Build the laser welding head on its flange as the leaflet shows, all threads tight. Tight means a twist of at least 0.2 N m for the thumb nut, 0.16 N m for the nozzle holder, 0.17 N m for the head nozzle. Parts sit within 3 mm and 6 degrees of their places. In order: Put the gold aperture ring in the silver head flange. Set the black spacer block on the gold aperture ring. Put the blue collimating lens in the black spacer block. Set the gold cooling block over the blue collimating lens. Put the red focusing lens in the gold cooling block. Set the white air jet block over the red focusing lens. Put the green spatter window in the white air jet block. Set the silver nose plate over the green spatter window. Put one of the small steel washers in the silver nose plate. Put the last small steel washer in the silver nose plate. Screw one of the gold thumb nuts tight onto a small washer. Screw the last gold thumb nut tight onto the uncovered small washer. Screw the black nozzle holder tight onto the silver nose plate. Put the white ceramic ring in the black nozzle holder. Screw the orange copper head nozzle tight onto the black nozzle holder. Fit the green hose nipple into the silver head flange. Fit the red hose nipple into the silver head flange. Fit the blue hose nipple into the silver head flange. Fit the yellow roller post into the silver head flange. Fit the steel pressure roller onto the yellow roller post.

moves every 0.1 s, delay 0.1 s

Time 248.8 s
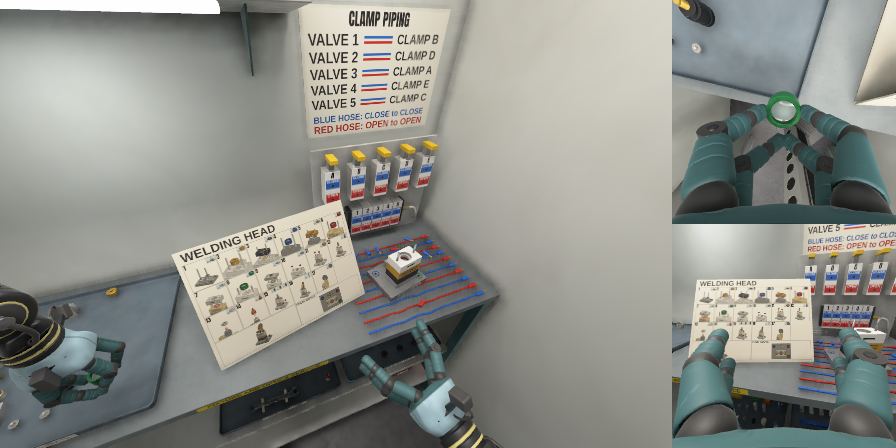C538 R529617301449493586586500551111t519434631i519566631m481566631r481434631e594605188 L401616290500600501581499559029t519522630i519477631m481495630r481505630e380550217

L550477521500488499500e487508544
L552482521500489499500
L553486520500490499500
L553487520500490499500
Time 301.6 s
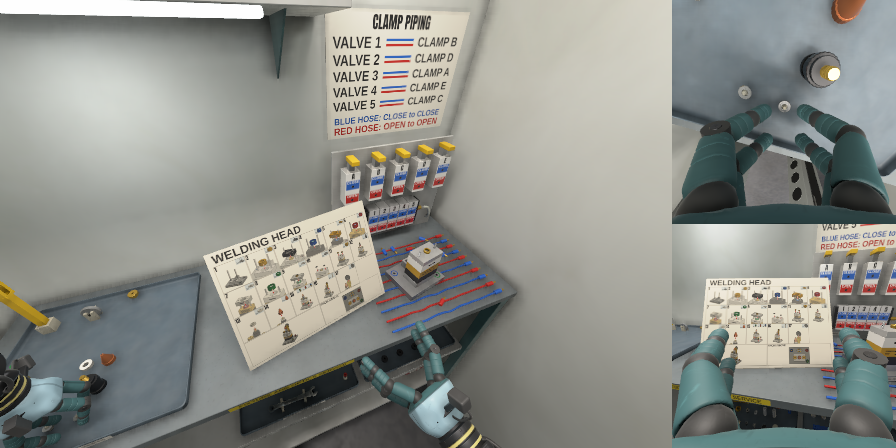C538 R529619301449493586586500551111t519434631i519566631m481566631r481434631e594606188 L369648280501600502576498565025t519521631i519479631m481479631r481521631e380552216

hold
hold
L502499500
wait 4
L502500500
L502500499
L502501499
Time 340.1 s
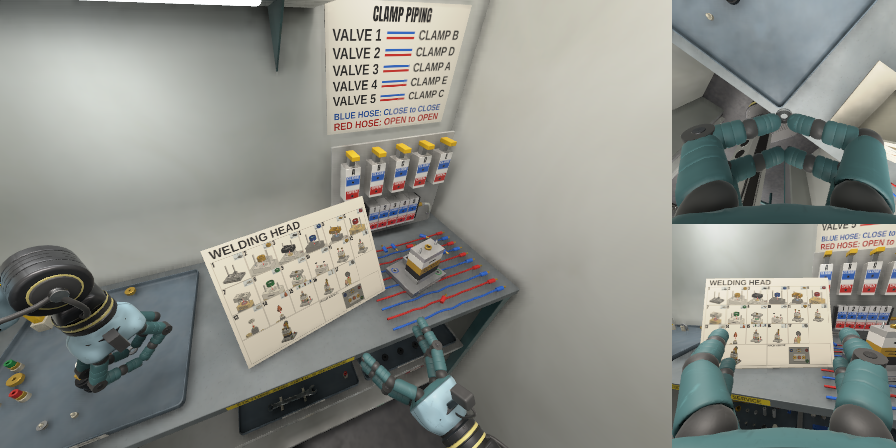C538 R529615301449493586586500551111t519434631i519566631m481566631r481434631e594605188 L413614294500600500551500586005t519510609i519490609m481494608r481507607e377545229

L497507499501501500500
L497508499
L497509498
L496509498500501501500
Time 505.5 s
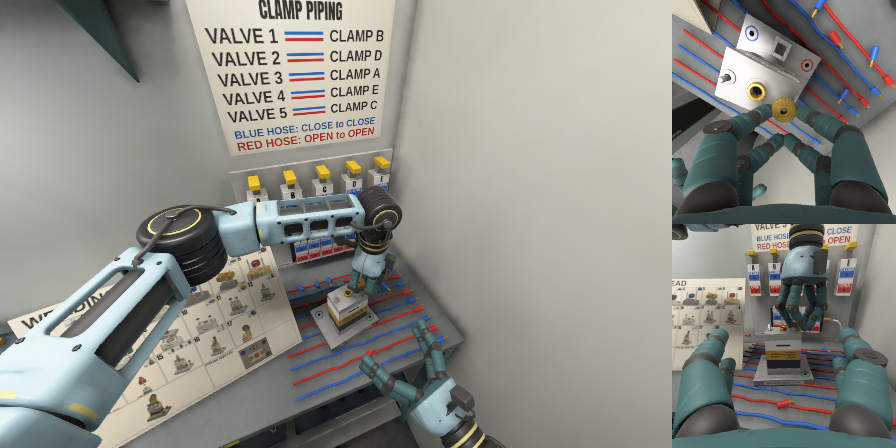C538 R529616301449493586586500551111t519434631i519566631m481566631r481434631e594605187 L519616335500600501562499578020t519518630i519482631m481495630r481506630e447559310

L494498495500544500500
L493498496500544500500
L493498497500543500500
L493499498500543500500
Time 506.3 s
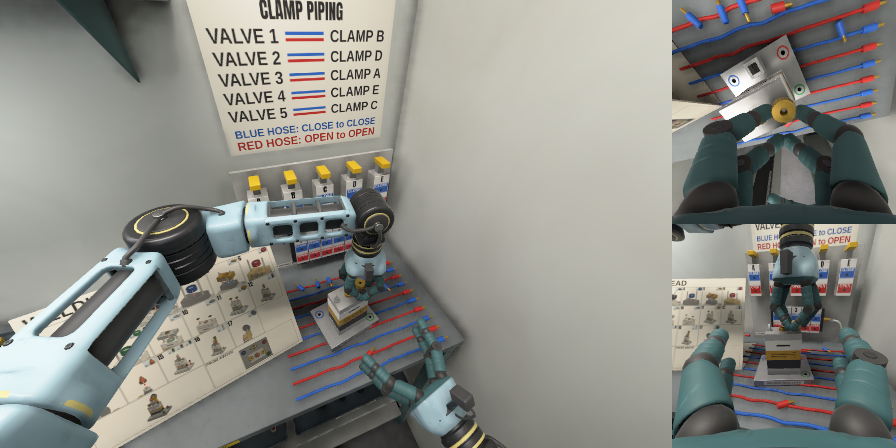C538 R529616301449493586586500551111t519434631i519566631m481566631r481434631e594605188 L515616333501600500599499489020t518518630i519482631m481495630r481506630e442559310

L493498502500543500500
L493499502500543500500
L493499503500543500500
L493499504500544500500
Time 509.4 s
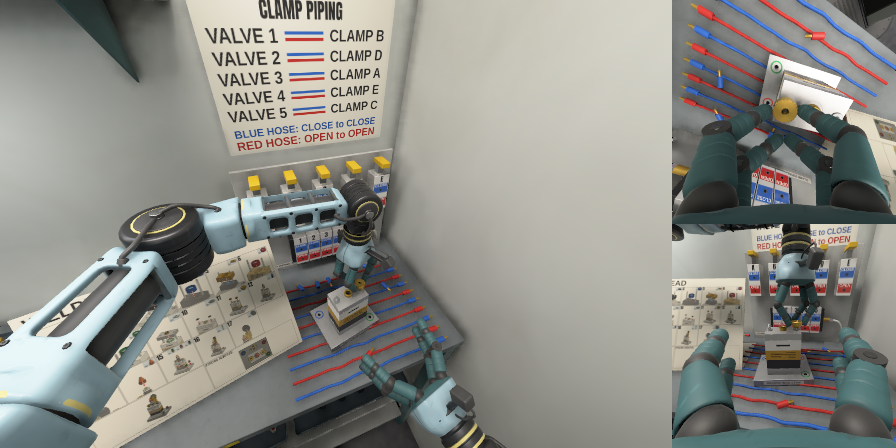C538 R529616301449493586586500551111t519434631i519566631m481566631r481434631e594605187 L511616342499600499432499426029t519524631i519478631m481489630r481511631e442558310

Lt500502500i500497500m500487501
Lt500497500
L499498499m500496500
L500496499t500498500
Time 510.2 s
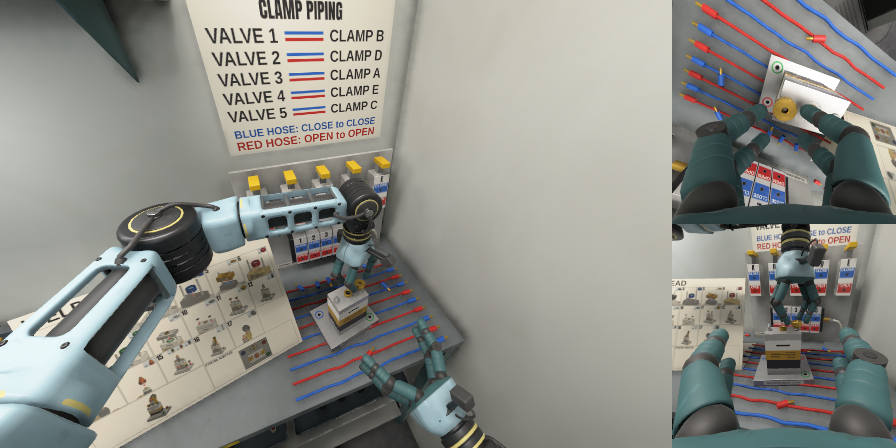C538 R529616301449493586586500551111t519434631i519566631m481566631r481434631e594605187 L511615341500600499443499418033t519524631i519475631m481476631r481524631e441558310

L496499492500456500500
L496499490500445500500
L497500488500436500500
L499500488500432500500e496497500
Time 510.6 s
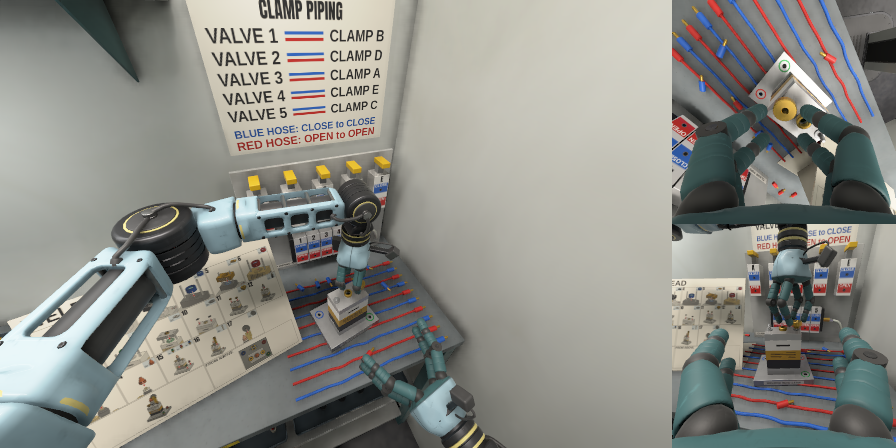C538 R529616301449493586586500551111t519434631i519566631m481566631r481434631e594605187 L510615338500600499498499400033t519524631i519475631m481476631r481524631e440558310

L502500488500429500500
L504500488500429500500
L506499489500428500500
L507499490500429500500
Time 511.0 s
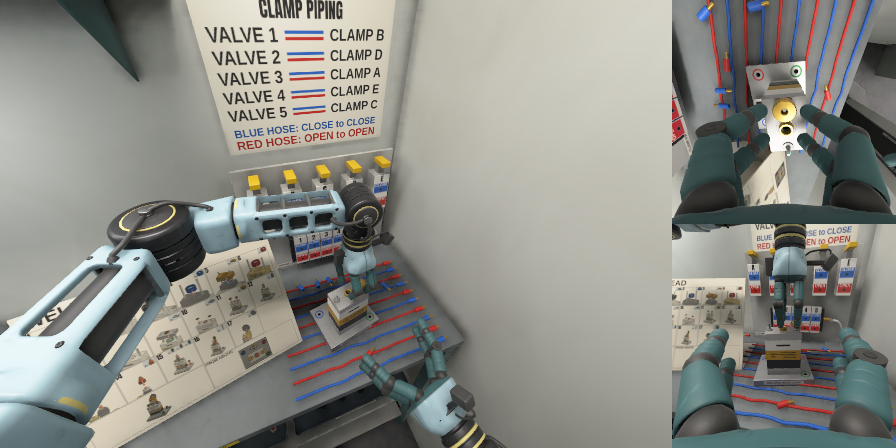C538 R529616301449493586586500551111t519434631i519566631m481566631r481434631e594605187 L512615335501600500568499426033t519524631i519475631m481476631r481524631e439557310

L508499492500429500500
L509499494500429500500
L510499497500428500500
L511499499500428500500
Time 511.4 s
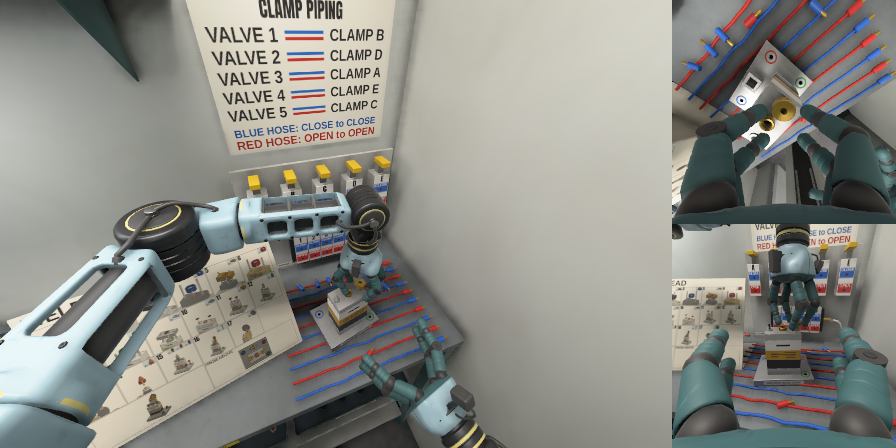C538 R529616301449493586586500551111t519434631i519566631m481566631r481434631e594605187 L515615333501600500599499485033t519524631i519475631m481476631r481524631e442557310

L511499501501428500500
L510499503501428500500
L510499504501429500500
L508499507501429499500
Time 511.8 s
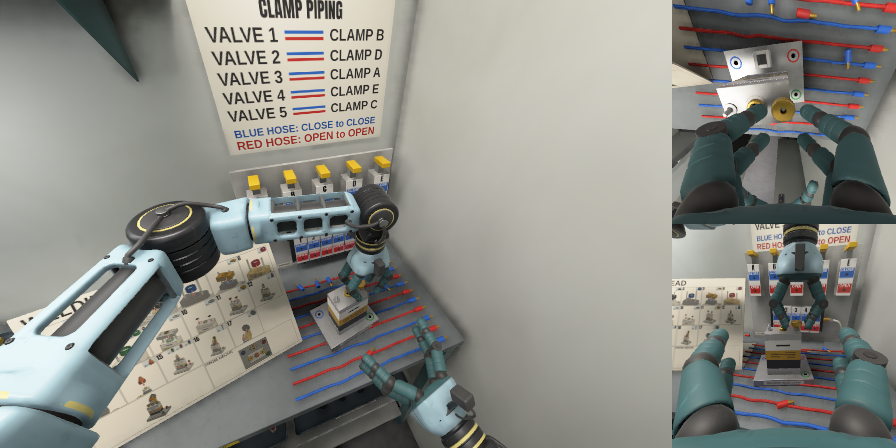C538 R529616301449493586586500551111t519434631i519566631m481566631r481434631e594605187 L519614334500600501575500566033t519524631i519475631m481476631r481524631e446557310

L506499508500429499500
L504500510500428499500
L502500511500428500500
L500500511500428500500
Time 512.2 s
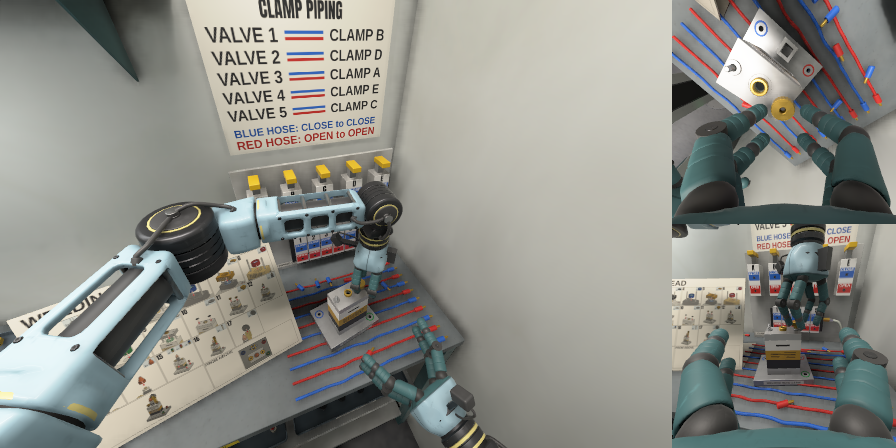C538 R529616301449493586586500551111t519434631i519566631m481566631r481434631e594605187 L520615338500600501508499600033t519524631i519475631m481476631r481524631e448558310

L498500510500429500500
L495500509500429500500
L493500509500429500500
L491500508500428500500
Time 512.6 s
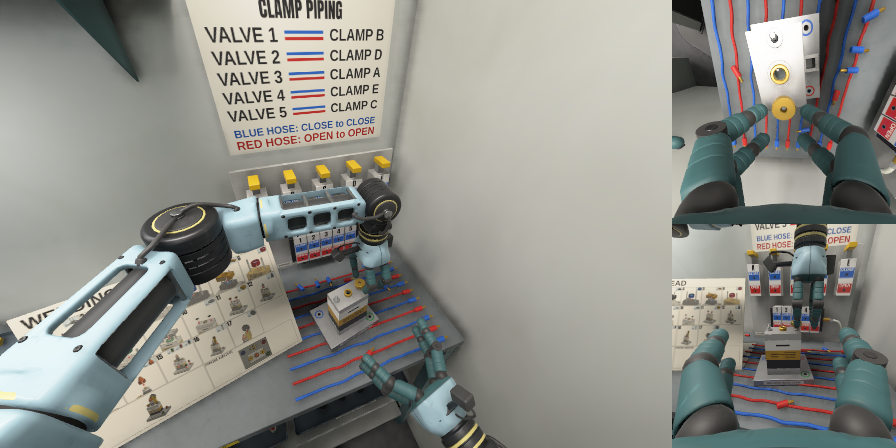C538 R529616301449493586586500551111t519434631i519566631m481566631r481434631e594605187 L519615341499600500444499583033t519524631i519475631m481476631r481524631e449558310

L490499506501432500500
L491499504501439500500
L492499502500450500500
L494499501500461500500
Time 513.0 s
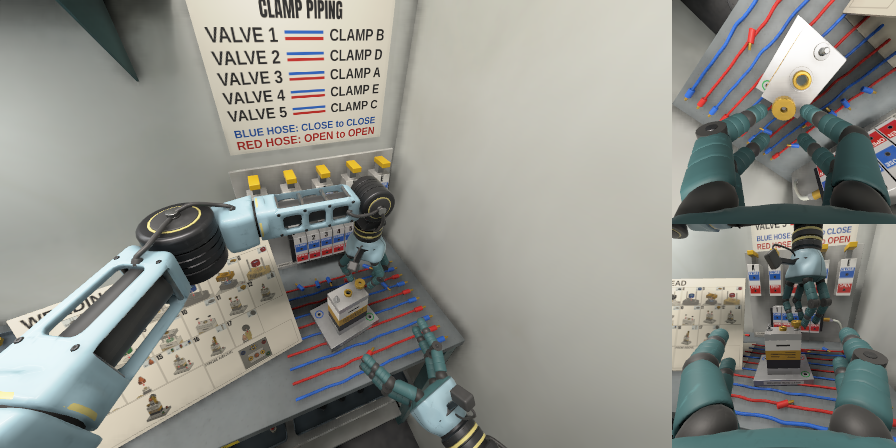C538 R529616301449493586586500551111t519434631i519566631m481566631r481434631e594605187 L517615343499600500404499529033t519524631i519475631m481476631r481524631e447558310

L495499500500473500500
L497499500500484500500
L498501500
L498503500
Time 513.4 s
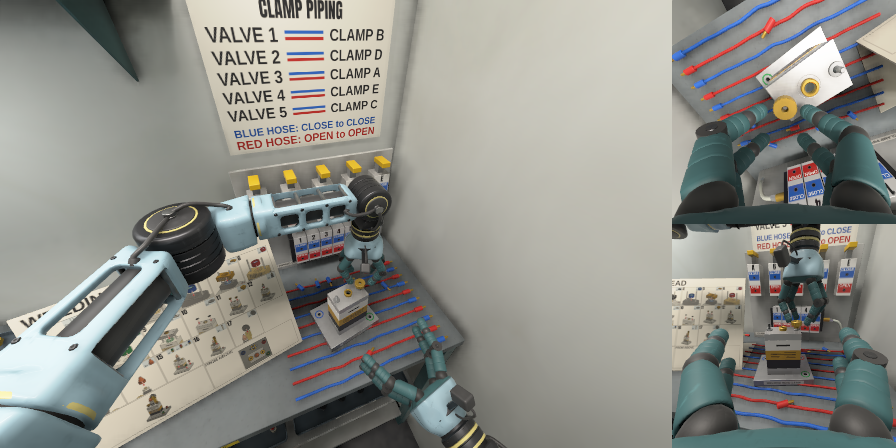C538 R529616301449493586586500551111t519434631i519566631m481566631r481434631e594605187 L516615343499600500400499505033t519524631i519475631m481476631r481524631e447558310

L499504499
hold
L499501499
hold
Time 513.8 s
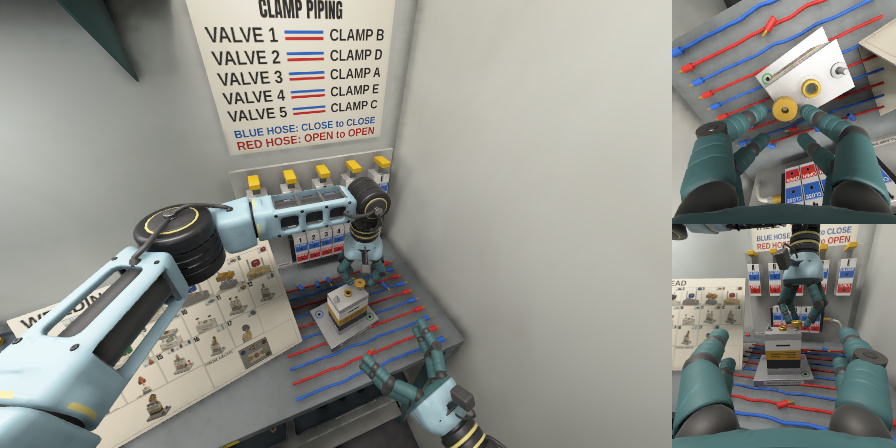C538 R529616301449493586586500551111t519434631i519566631m481566631r481434631e594605187 L515616343499600500400499505033t519524631i519475631m481476631r481524631e447559310

hold
Lt500495500i500506500m500505500r500494500
hold
L499499498i500506500m500505500r500494500
Lt500495500i500506500m500505500r500494500
Lt500501500i500506500m500505500r500494500
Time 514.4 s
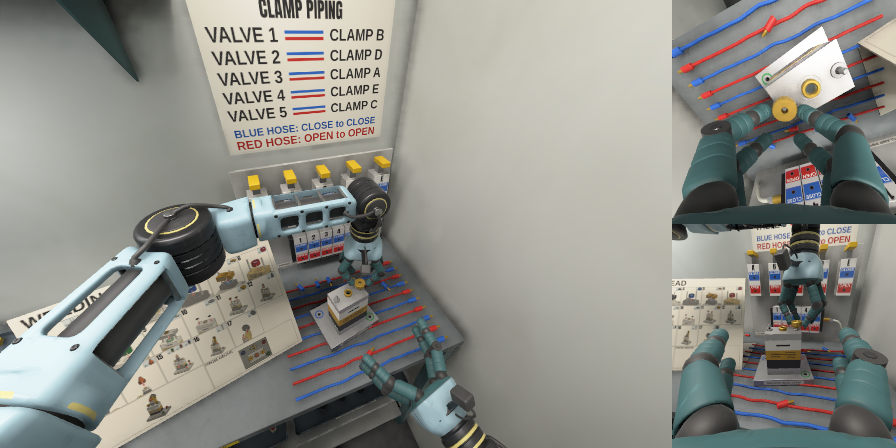C538 R529616301449493586586500551111t519434631i519566631m481566631r481434631e594605187 L515616343499600500400499505024t519520631i519480631m481481631r481518631e446559310

Lt500501500i500501500m500505500r500494500
Li500500499m500505500r500494500
Lm500505500r500494500
Lm500505500r500494500
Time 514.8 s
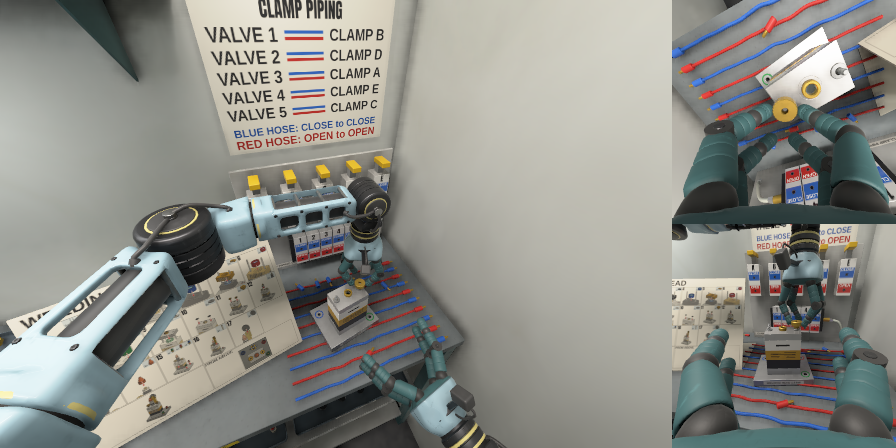C538 R529616301449493586586500551111t519434631i519566631m481566631r481434631e594605187 L515616343499600500400499505024t519521631i519481632m481486631r481511631e446558310

Lm500505500r500494500
L499500499m500505500
Lm500505500
Lt500499500i500502500m500501500r500498499
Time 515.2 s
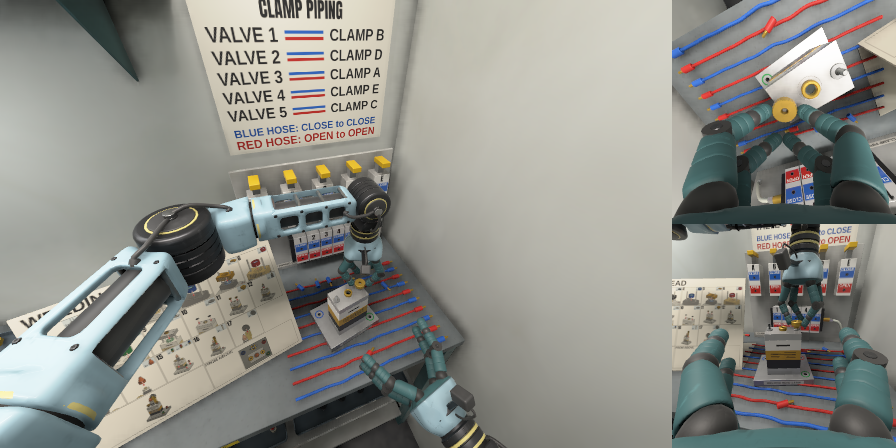C538 R529616301449493586586500551111t519434631i519566631m481566631r481434631e594605187 L515616343499600500400499505024t519521631i519480631m481492632r481506632e446559310

Lt500495499i500507498m500506497r500492496
Lt500492497i500513496m500511494r500487493
Lt500490496i500516494m500514492r500485491
Lt500491497r500485492
Lm500514493
hold
L499499499500502500500
L500499499500506500500
L501499498500513500500
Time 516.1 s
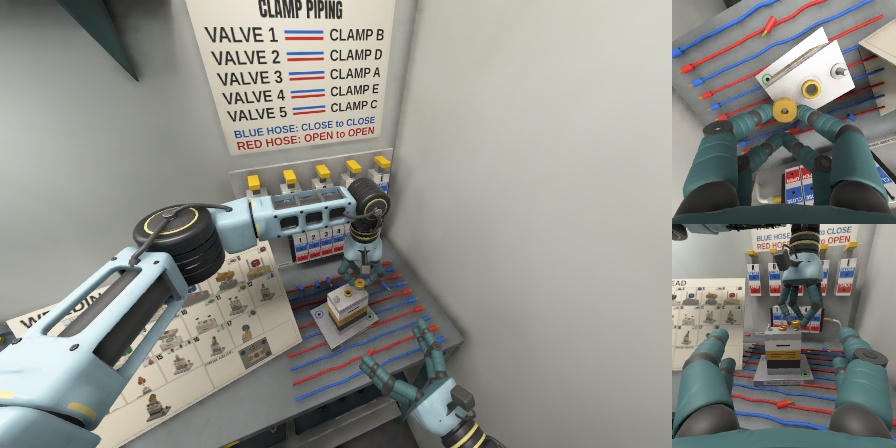C538 R529616301449493586586500551111t519434631i519566631m481566631r481434631e594605187 L515616343499600500400499506020t519519630i519482631m481493630r481504630e446559310

L502499498500520500500
L503499498500527500500
L504499497500534500500
L505498496500539500500
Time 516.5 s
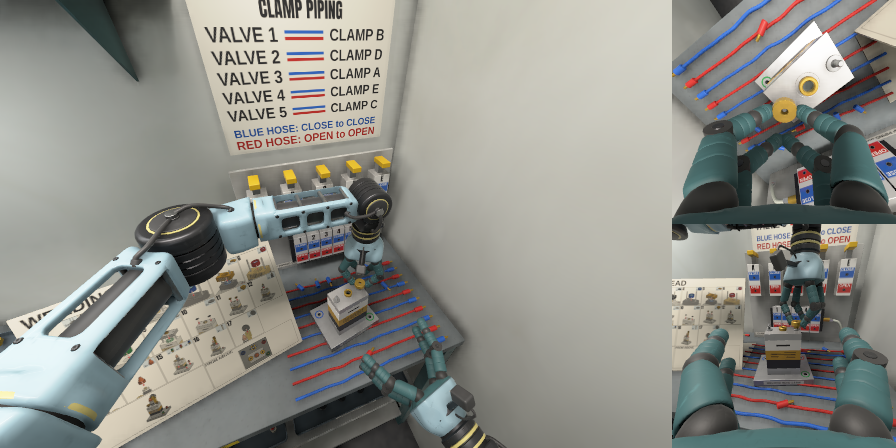C538 R529616301449493586586500551111t519434631i519566631m481566631r481434631e594605187 L516616343499600500404499527020t519518630i519482631m481493630r481504630e447559310

L505498495500542500500t500493498i500513495m500512495r500488494
L505499494500543500500t500496499i500508497m500507497r500492497
L504499494500543500500r500493497
L504499493500543500500t500497499i500507498m500506497
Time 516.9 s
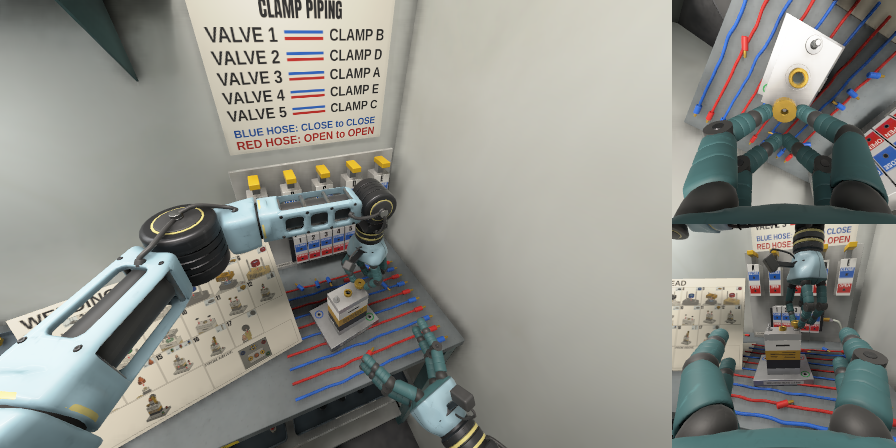C538 R529616301449493586586500551111t519434631i519566631m481566631r481434631e593605187 L518616342499600500425499566021t519519631i519482631m481492631r481504631e449558310

L503499493500543500500t500496499i500509497m500508497r500491496
L502499492500543500500t500494499i500510497m500509496r500490496
L502499492500544500500t500493498i500511496m500511495r500489494
L501498492500544500500t500492498i500513496m500513495r500487494
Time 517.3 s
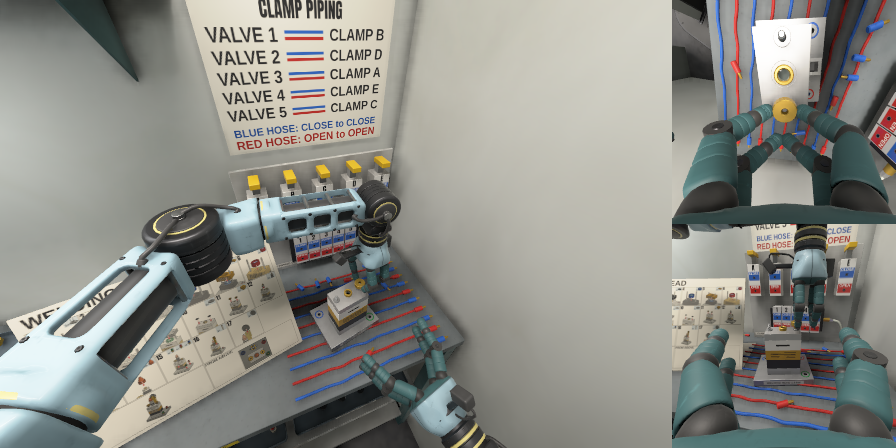C538 R529616301449493586586500551111t519434631i519566631m481566631r481434631e594605187 L520616340499600501463499593021t519519631i519482631m481492631r481504631e449558310

L500498492500544500500t500491497i500514495m500514494r500486493
L499499492500543500500i500515495m500515493
L498499492500543500500r500486492
L498499492500543500500i500515494
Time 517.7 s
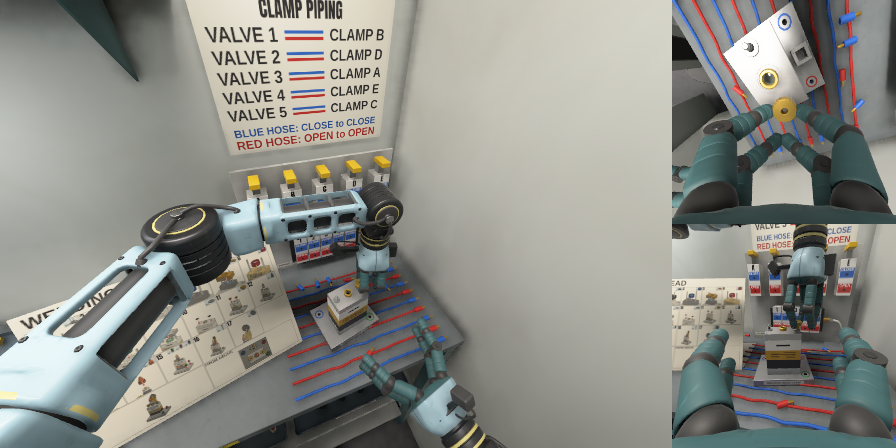C538 R529616301449493586586500551111t519434631i519566631m481566631r481434631e594605187 L520616337499600501509499600020t519518631i519482631m481492631r481503631e448558310

L497499492500543500500
L496499492500543500500
L495499492500544500500t500493498i500513495m500512494r500488494
L494499493500544500500t500494498i500510496m500510495r500490495
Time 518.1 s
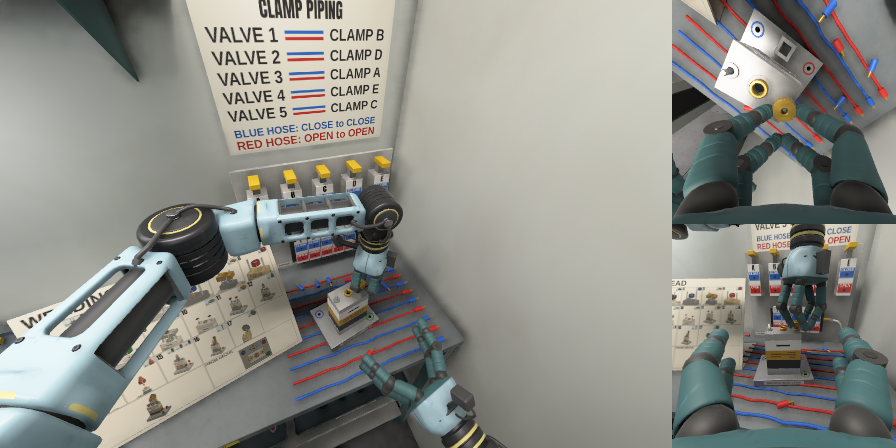C538 R529616301449493586586500551111t519434631i519566631m481566631r481434631e594605187 L520616335500600501558499582020t519519631i519482631m481492631r481503631e447558310

L493499494500544500500i500512496m500511495r500489495
L493499495500543500500t499492497i500513495m500513494r500487493
L493499495500543500500t499491497i500515494m500515493r500486492
L493499496500543500500
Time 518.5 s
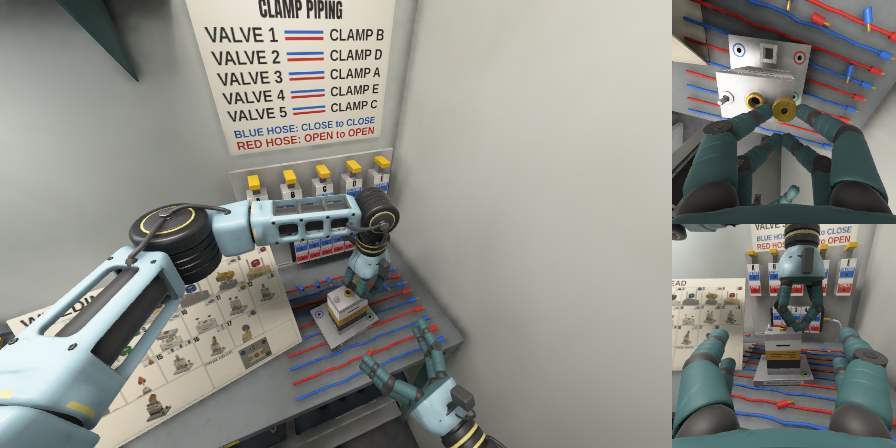C538 R529616301449493586586500551111t519434631i519566631m481566631r481434631e594605187 L518616333501600501586499551020t519518631i519482631m481492631r481503631e444558310

L492499497500544500500
L492499498500544500500
L492499499500543500500
L492499500500543500500
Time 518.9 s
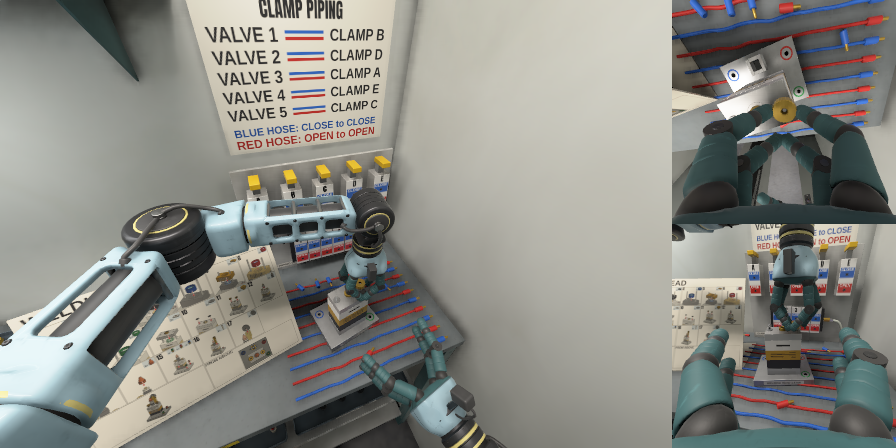C538 R529616301449493586586500551111t519434631i519566631m481566631r481434631e594605187 L516616333501600501600499507020t518518631i519482631m481492631r481503631e442558310

L492499500500543500500
L492498501500544500500
L493498502500544500500
L493498503500544500500
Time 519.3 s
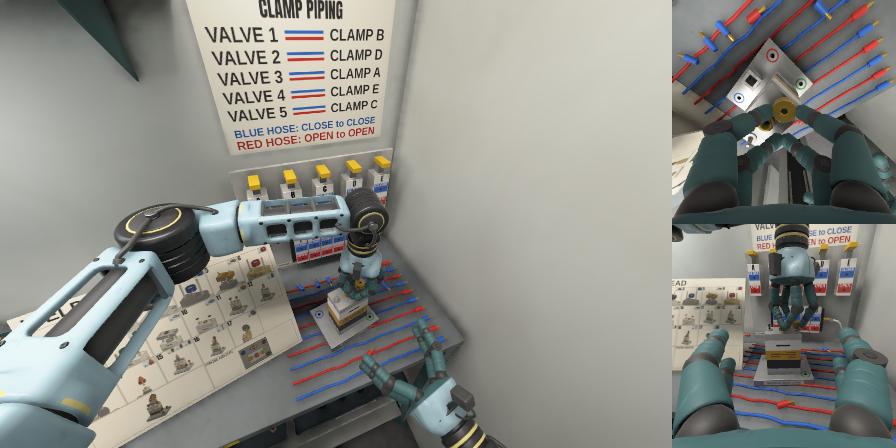C538 R529616301449493586586500551111t519434631i519566631m481566631r481434631e594605187 L513616333501600500590499455020t518518631i519482631m481492631r481503631e440558310

L494499503500543500500
L494499504501543500500
L495499505501543500500
L496499505501544500500
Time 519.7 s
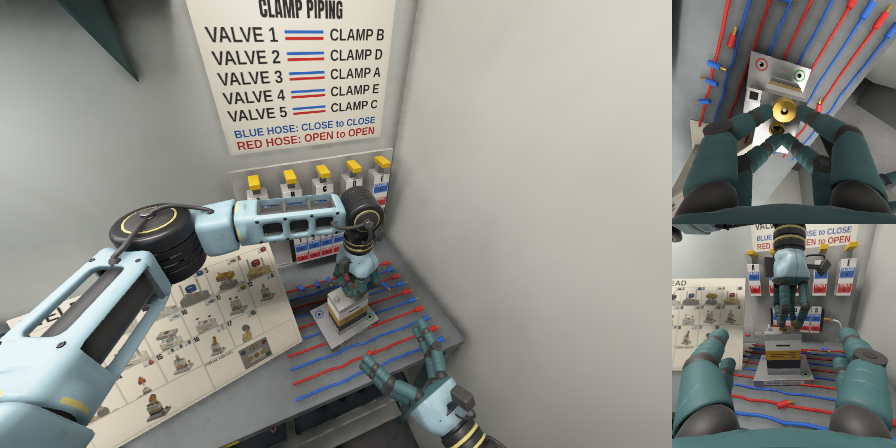C538 R529616301449493586586500551111t519434631i519566631m481566631r481434631e594605187 L511616335501600500560499420020t518518631i519482631m481492631r481503631e439558310

L497499506500544500500
L498499506500544500500
L498499506500543500500
L499499506500543500500
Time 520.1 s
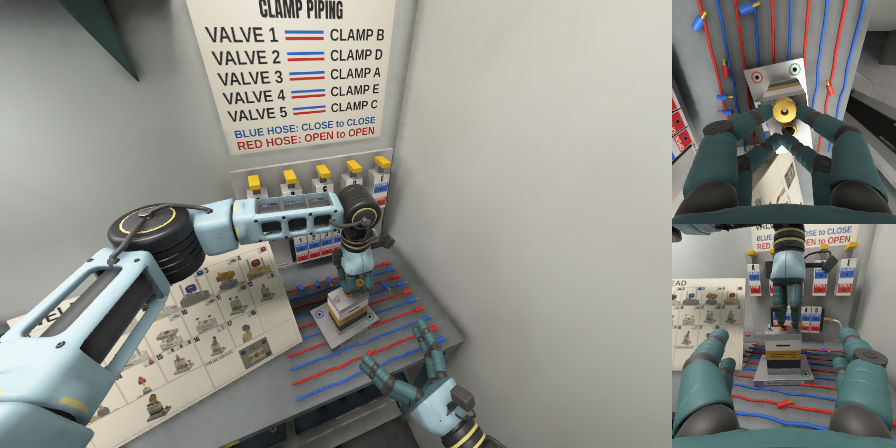C538 R529616301449493586586500551111t519434631i519566631m481566631r481434631e594605187 L510616337501600499522499403020t518518631i519482631m481492631r481503631e439558310

L499499506500543500500
L500499506500544500500
L501499506500544500500
L502499505500541500500
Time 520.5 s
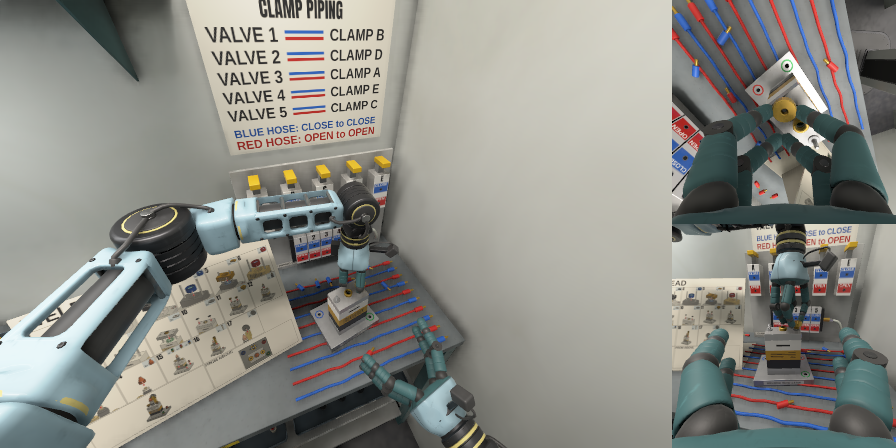C538 R529616301449493586586500551111t519434631i519566631m481566631r481434631e594605187 L510616339500600499470499405020t518518631i519482631m481492631r481503631e440558310

L503499504500537500500
L502499503501531500500e505496500
Re500498501 L502498502501524500500
L501498501500517500500
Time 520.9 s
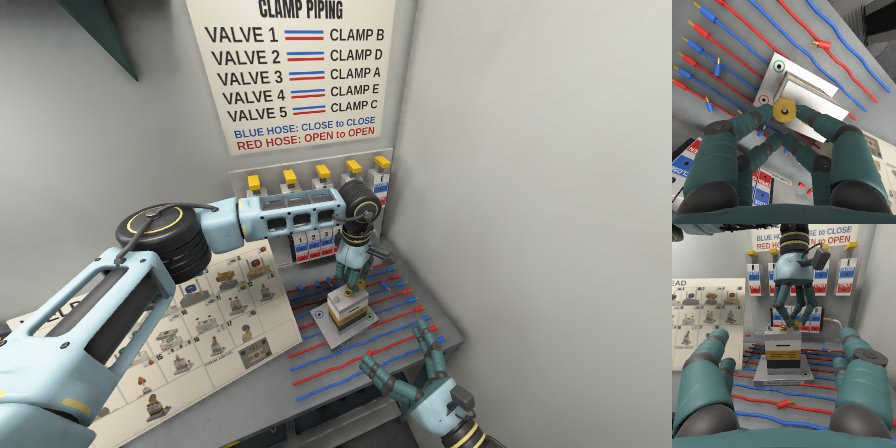C538 R529616301449493586586500551111t519434631i519566631m481566631r481434631e594605187 L511617341499600499441499419020t518518631i519482631m481492631r481503631e441558310

hold
hold
hold
hold
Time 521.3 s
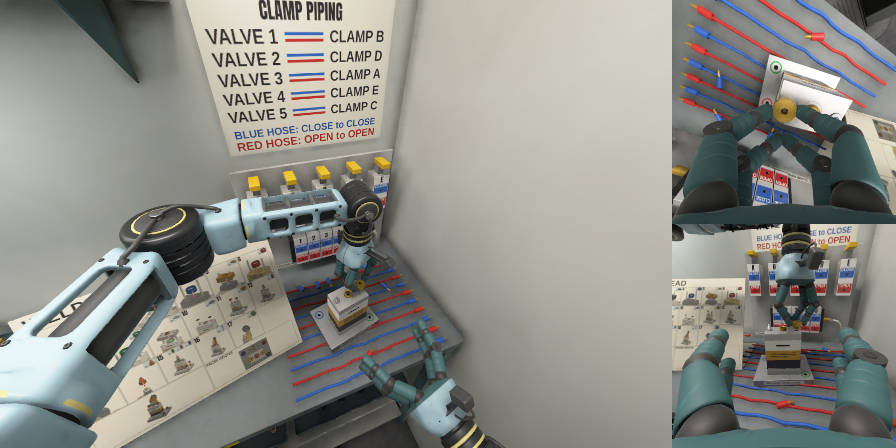C538 R529616301449493586586500551111t519434631i519566631m481566631r481434631e594605187 L511616341499600499432499427020t518518631i519482631m481492631r481503631e442559310

hold
hold
hold
L499498498
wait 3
Lt500496499i499508498m500507497r500493497
Lt500501500i500501500m500501500r500501500
Lt500502500i500498500m500498500r500502500
Lt500504500i500496500m500496500r500504500
Lt500509500i500492500m500486500r500513500
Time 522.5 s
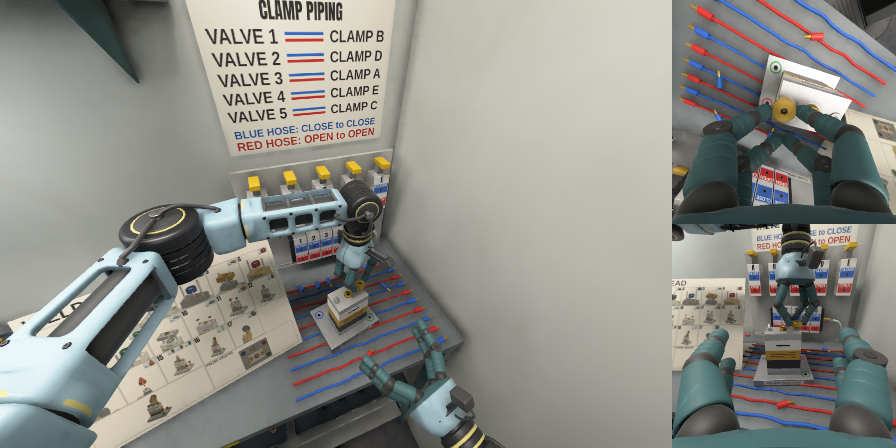C538 R529616301449493586586500551111t519434631i519566631m481566631r481434631e594605187 L511616341499600499432499427025t518521631i519479631m481490631r481506631e442559310

Lt500506500i500492499m500486500r500518500
Lt500501500i500497500
Li500501500m500494500
L500498499
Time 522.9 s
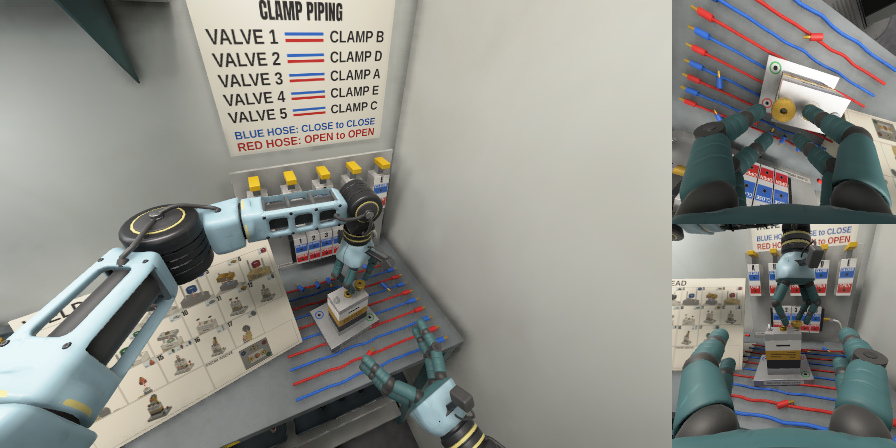C538 R529616301449493586586500551111t519434631i519566631m481566631r481434631e594605187 L511616341499600499432499427035t518525631i519474631m481477631r481523631e442559310

L500496499
L499495498501496499500
L498497497501489499500
L497498496500479500500
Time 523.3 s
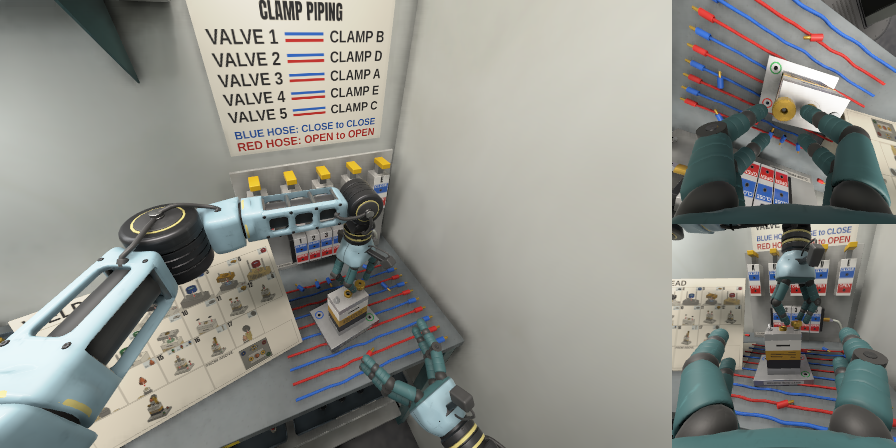C538 R529616301449493586586500551111t519434631i519566631m481566631r481434631e594605187 L511615341500600499433499425033t518524631i519475631m481476631r481524631e441558310

L496499494500468500500
L496499492500456500500e495497500
L497499490500445500500
L498499489500436500500
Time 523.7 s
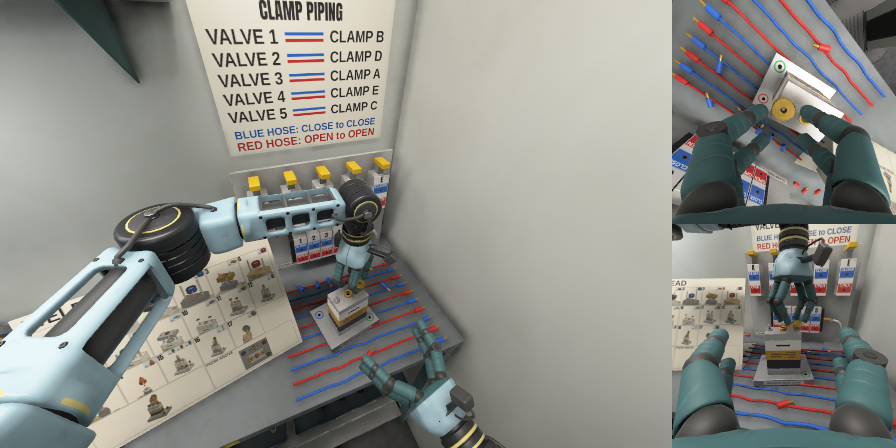C538 R529616301449493586586500551111t519434631i519566631m481566631r481434631e594605187 L510615339500600499464499407033t518524631i519475631m481476631r481524631e440558310

L499499488500432500500
L501499488500429500500
L503499488500429500500
L505499489500428500500
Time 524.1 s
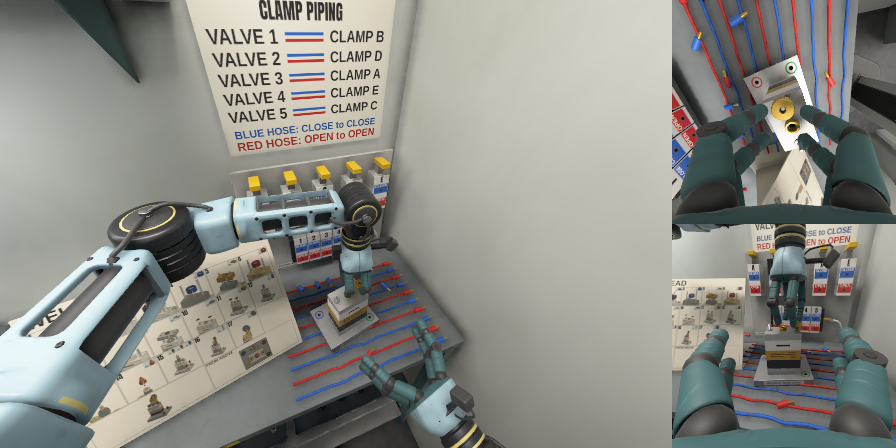C538 R529616301449493586586500551111t519434631i519566631m481566631r481434631e594605187 L511615335500600499544499410033t518524631i519475631m481476631r481524631e439558310

L507499491500429500500
L508499493500428500500
L509500495500428499500
L510500497500428500500
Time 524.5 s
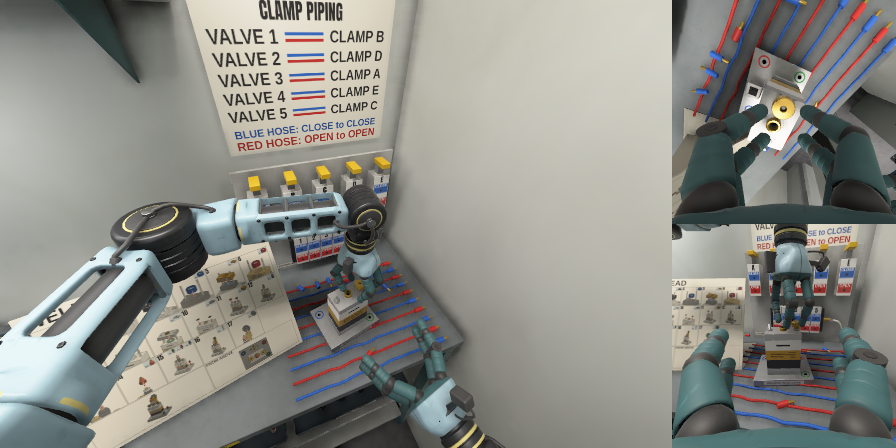C538 R529616301449493586586500551111t519434631i519566631m481566631r481434631e594605187 L513615333501600500590499457033t518524631i519475631m481476631r481524631e441558310

L511500499501429500500
L511500500500429500500
L511500502501429500500
L510500504500428500500
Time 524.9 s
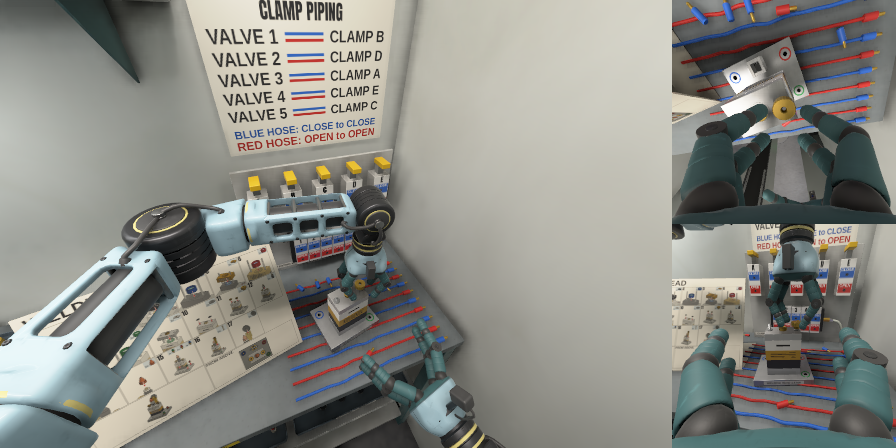C538 R529616301449493586586500551111t519434631i519566631m481566631r481434631e594605187 L517615333500600501595499532033t518524631i519475631m481476631r481524631e444558310

L508500506500428500500
L506500508500428500500e510497500
L504500509501429500500
L502500510501429500500
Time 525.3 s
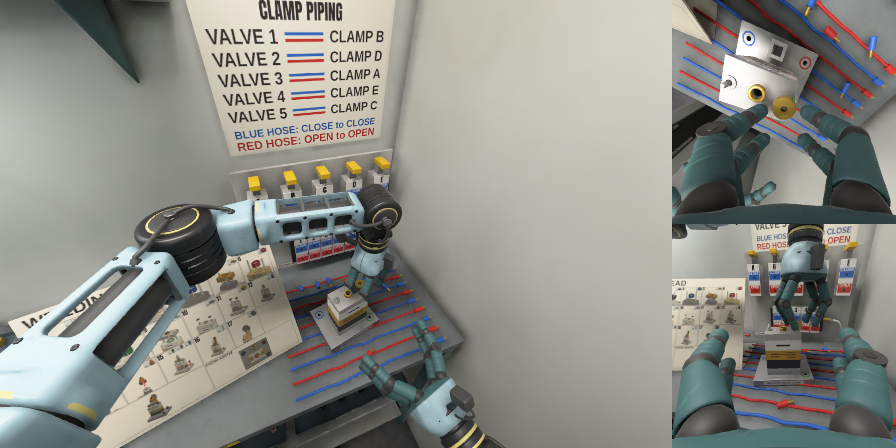C538 R529616301449493586586500551111t519434631i519566631m481566631r481434631e594605187 L520615336500600500545500589033t518524631i519475631m481476631r481524631e448558310

L501499510501429500500
L498499511500428500500
L495499511500428500500
L493499510500428499500
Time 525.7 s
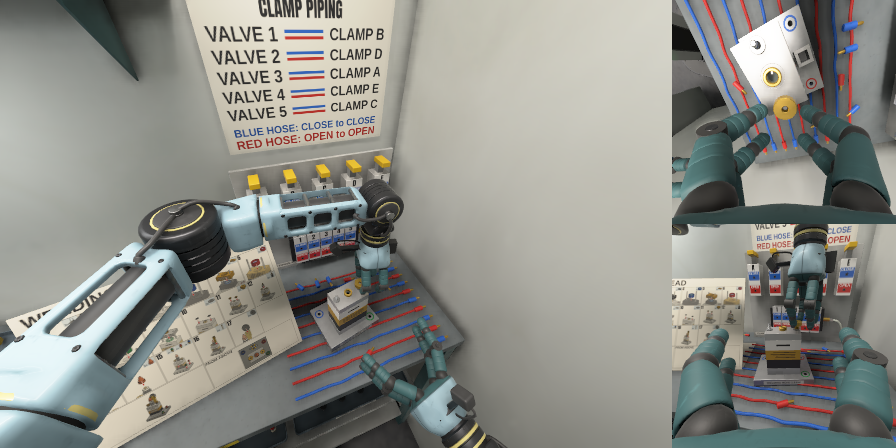C538 R529615301449493586586500551111t519434631i519566631m481566631r481434631e594605187 L520614340499600500461499592033t518524631i519475631m481476631r481524631e449557310

L491500508501429500500
L491500506501433500500
L490500504500439500500
L492499502500450500500
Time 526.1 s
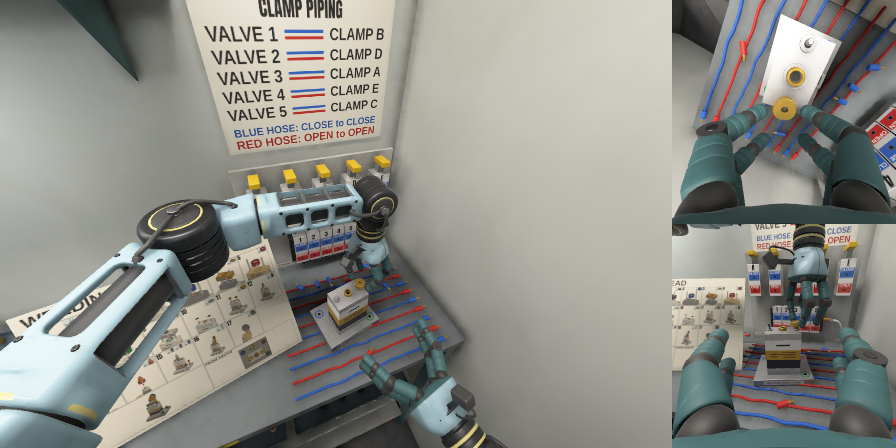C538 R529615301449493586586500551111t519434631i519566631m481566631r481434631e594605187 L518614342499600500413499549033t518524631i519475631m481476631r481524631e448557310

L493499500500461500500
L495499500500473500500
L496499499500484500500
L498500500
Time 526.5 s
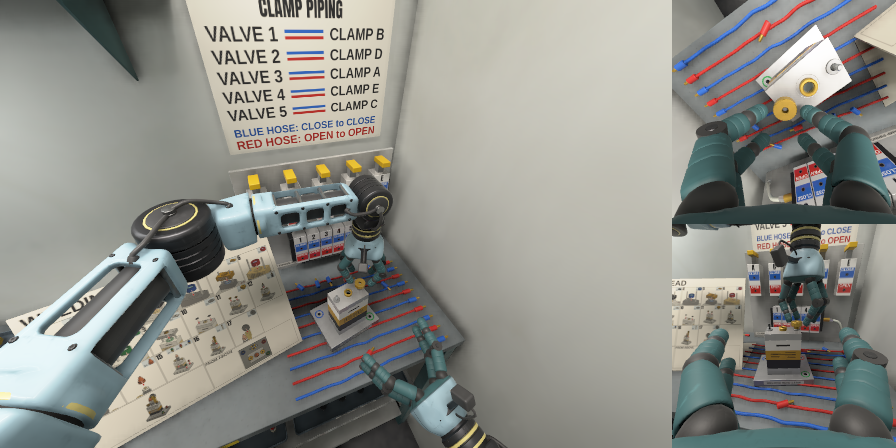C538 R529615301449493586586500551111t519434631i519566631m481566631r481434631e594605187 L516614343499600500400499507033t518524631i519475631m481476631r481524631e447557310

L499502500
L499503500
hold
hold
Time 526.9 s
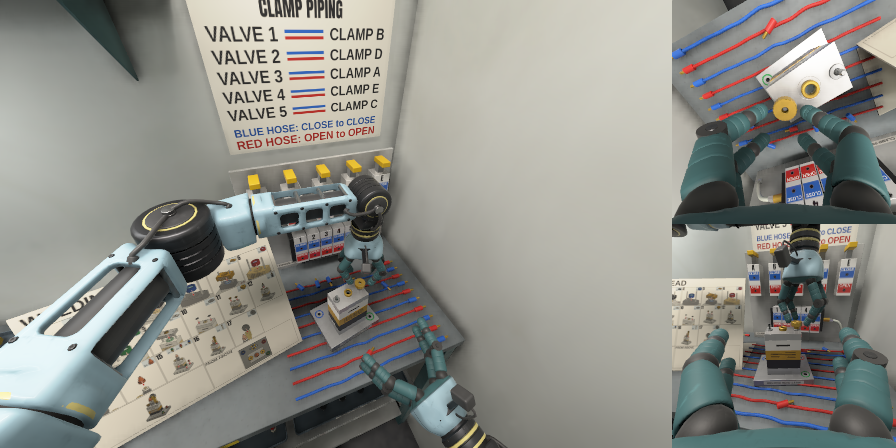C538 R529615301449493586586500551111t519434631i519566631m481566631r481434631e594605187 L515615343499600499400499505033t518524631i519475631m481476631r481524631e447557310

hold
L499500499
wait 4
L499500499
hold
hold
L499500499
L499501499t500496500i500505500m500506500r500495500
